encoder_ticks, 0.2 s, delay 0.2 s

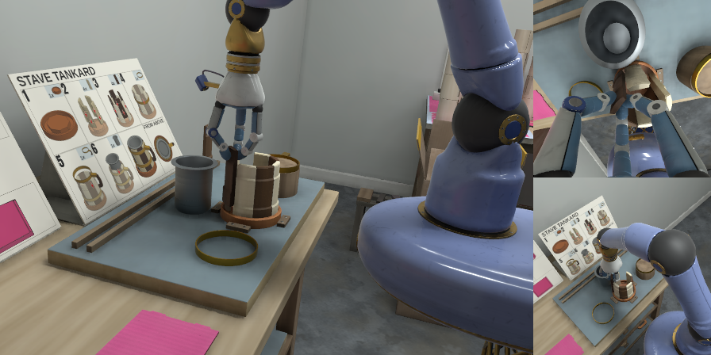R joints -32 21 -35 111 16 52 124, 475 27 960, 0 1 -100, -70 -71 -1, 4, tips 0 -18 146, 5 3 144, -6 3 144. Torso joints 518. Base. Camera 179 833 1220, 26 -91 -33, -95 -31 9
1678,2291,1650,3307,2231,2643,3461,4,0,-18,146,5,3,144,-6,3,144,518,0,0,2048

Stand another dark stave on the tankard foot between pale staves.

1681,2299,1656,3316,2240,2625,3455,8,0,-1,137,-15,-9,129,14,-8,130,518,0,0,2048
